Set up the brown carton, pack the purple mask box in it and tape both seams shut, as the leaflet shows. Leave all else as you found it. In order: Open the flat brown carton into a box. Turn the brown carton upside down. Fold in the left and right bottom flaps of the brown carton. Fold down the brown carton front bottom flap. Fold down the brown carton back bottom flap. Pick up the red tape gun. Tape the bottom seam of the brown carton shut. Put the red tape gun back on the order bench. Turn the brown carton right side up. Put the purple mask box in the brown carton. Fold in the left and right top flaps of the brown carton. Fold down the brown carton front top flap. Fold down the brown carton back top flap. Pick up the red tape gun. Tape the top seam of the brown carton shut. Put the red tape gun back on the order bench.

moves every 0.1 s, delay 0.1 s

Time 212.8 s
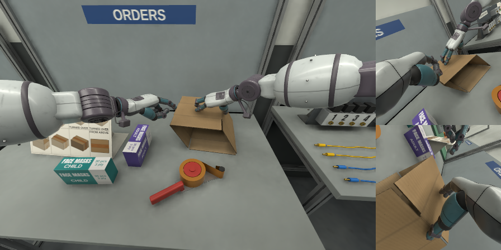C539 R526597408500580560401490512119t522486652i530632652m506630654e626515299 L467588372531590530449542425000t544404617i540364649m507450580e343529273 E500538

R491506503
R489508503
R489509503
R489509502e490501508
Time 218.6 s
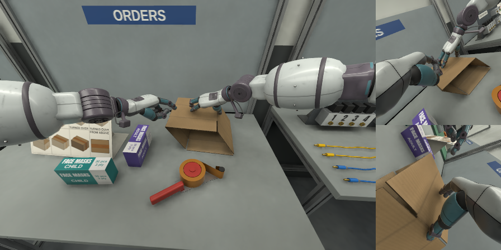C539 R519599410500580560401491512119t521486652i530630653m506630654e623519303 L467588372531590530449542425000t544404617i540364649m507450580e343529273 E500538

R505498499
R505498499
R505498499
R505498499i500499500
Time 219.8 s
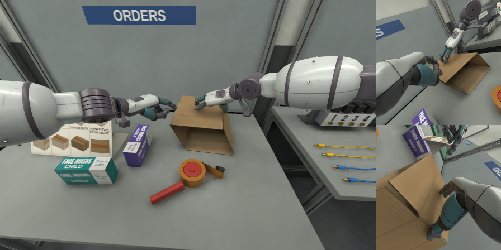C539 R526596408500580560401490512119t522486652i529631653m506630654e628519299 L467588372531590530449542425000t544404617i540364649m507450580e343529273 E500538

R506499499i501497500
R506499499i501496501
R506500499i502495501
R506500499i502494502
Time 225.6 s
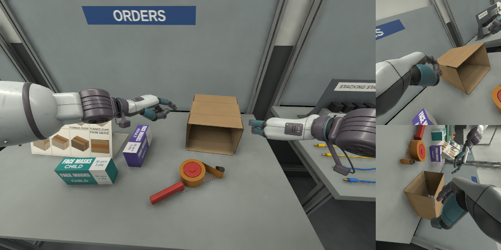C539 R570584355512555583401500514058t521518653i530596655m506597654e669536226 L467588373531590530449542425000t544404617i540364649m507450580e343529273 E500538

hold
R500501501500500500500
R499501502
hold
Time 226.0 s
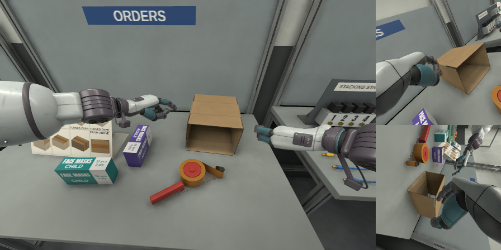C539 R573584348514550586401502515058t521519653i530597655m506598654e669539219 L467588373531590530449542425000t544404617i540364649m507450580e343529273 E500538

hold
hold
hold
hold
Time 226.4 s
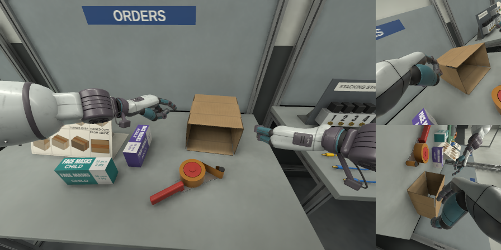C539 R573584348514550585401501515058t521519653i530597655m506598654e669539219 L467588373531590530449542425000t544404617i540364649m507450580e343529273 E500538

R500500500
hold
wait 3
R499500500
hold
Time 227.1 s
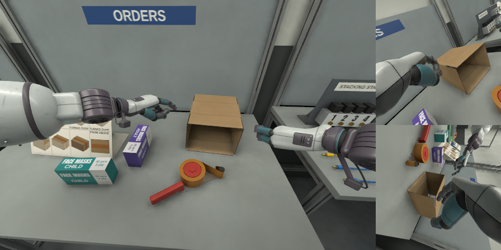C539 R573584348514550585401501515058t521519653i530597655m506598654e669539219 L467588373531590530449542425000t544404617i540364649m507450580e343529273 E500538

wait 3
R499500500
hold
R499500500500499500500
hold
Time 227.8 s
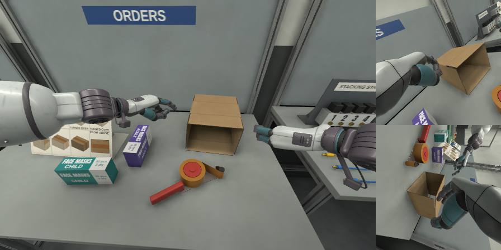C539 R572584348514550585401501515058t521519653i530597655m506598654e669539219 L467588373531590530449542425000t544404617i540364649m507450580e343529273 E500538

hold
hold
R499500500
hold
R499499500
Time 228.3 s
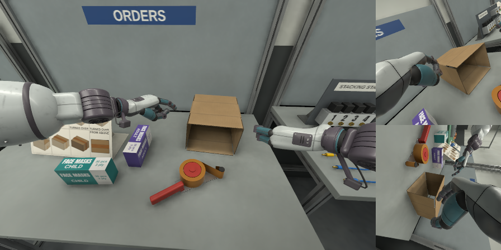C539 R572584348513550586401501514058t521519653i530597655m506598654e669539219 L467588373531590530449542425000t544404617i540364649m507450580e343529273 E500538

hold
hold
R499500500500500501500
hold
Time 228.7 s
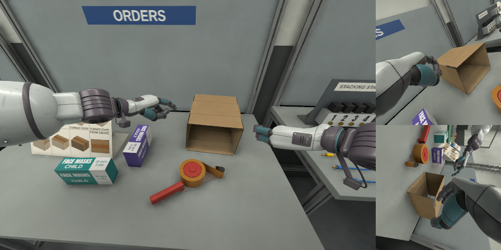C539 R572584348513550586401501514058t521519653i530597655m506598654e669539220 L467588373531590530449542425000t544404617i540364649m507450580e343529273 E500538

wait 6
R500499500
hold
hold
hold
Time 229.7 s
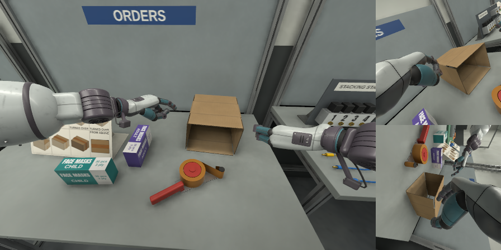C539 R572584348513550586401501514058t521519653i530597655m506598654e669539220 L467588373531590530449542425000t544404617i540364649m507450580e343529273 E500538

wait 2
R501500500e500501499
Re500502498
Re500501499
R500499500e500500499
Re500500499
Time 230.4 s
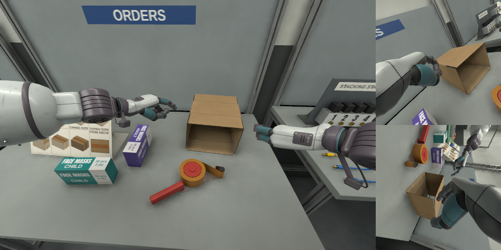C539 R572584348513550586401501514058t521519653i530597655m506598654e669539219 L467588372531590530449542425000t544404617i540364649m507450580e343529273 E500538

Re500501499
R501500500e500501498
Re500500498
Re500500499
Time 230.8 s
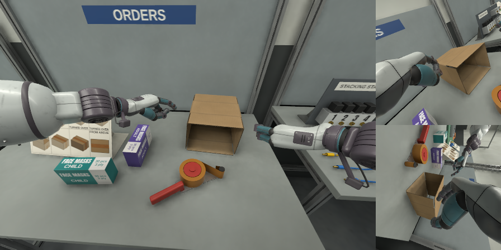C539 R572583348513550586401501514058t521519653i530597655m506598654e669539219 L467588372531590530449542425000t544404617i540364649m507450580e343529273 E500538

Re500500499
R500500499e500501499
Re500500498
R501500500e500500499
Re500500499
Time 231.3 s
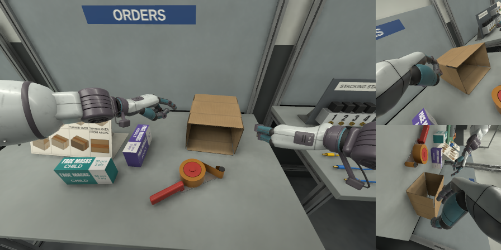C539 R572583348513550586401501514058t521519653i530597655m506598654e670539219 L467588372531590530449542425000t544404617i540364649m507450580e343529273 E500538

Re500501499
R500500500e500501499
Re500500499
Re500500499
Re500500499
